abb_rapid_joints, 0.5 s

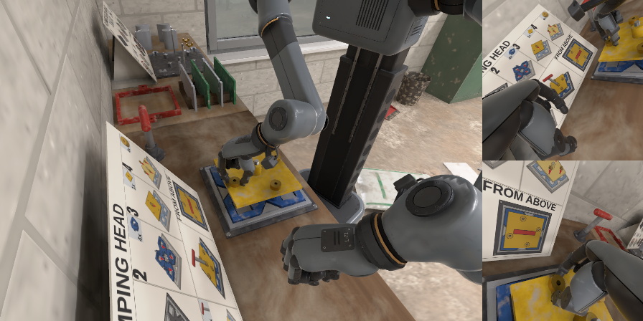R joints 90 -2 -110 54 84 -86 143, 604 56 859, 0 -1 -100, 39 -92 1, 10, tips 17 28 123, 25 64 125, 6 45 64, -14 43 57. L joints 70 58 -99 43 -23 53 96, 686 328 915, 0 0 -100, -57 82 0, 24, tips 17 -19 124, 26 -74 125, 6 -44 75, -13 -41 66. Torso joints 688. Camera 907 401 1324, -51 -55 -66, -75 66 2
T_ROB_R: MoveAbsJ [89.8,-1.6,-110.4,53.6,83.7,-86.4,143.0], vmax, fine, tool0;
T_ROB_R: g_MoveTo 9.8;
T_ROB_R: Set_thumb [16.6,27.9,123.2];
T_ROB_R: Set_index [25.0,63.7,124.8];
T_ROB_R: Set_middle [5.6,44.8,63.8];
T_ROB_R: Set_ring [-13.6,43.0,56.6];
T_ROB_L: MoveAbsJ [69.7,58.3,-99.4,43.4,-23.0,52.6,95.7], vmax, fine, tool0;
T_ROB_L: g_MoveTo 23.7;
T_ROB_L: Set_thumb [16.7,-18.6,123.6];
T_ROB_L: Set_index [26.0,-73.7,124.6];
T_ROB_L: Set_middle [5.6,-43.7,74.7];
T_ROB_L: Set_ring [-13.1,-40.5,66.3];
Set_torso [688.1];

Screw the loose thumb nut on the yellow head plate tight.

T_ROB_R: MoveAbsJ [91.7,3.9,-112.0,64.1,77.6,-79.5,138.3], vmax, fine, tool0;
T_ROB_R: g_MoveTo 8.4;
T_ROB_R: Set_thumb [16.7,27.0,123.2];
T_ROB_R: Set_index [25.1,65.2,124.9];
T_ROB_R: Set_middle [5.6,44.8,63.7];
T_ROB_R: Set_ring [-13.5,43.1,56.7];
T_ROB_L: MoveAbsJ [69.7,58.0,-99.4,43.0,-22.9,52.7,95.6], vmax, fine, tool0;
T_ROB_L: g_MoveTo 24.0;
T_ROB_L: Set_thumb [16.6,-18.8,123.6];
T_ROB_L: Set_index [25.7,-73.6,124.6];
T_ROB_L: Set_middle [5.6,-43.7,74.8];
T_ROB_L: Set_ring [-13.3,-40.5,66.4];
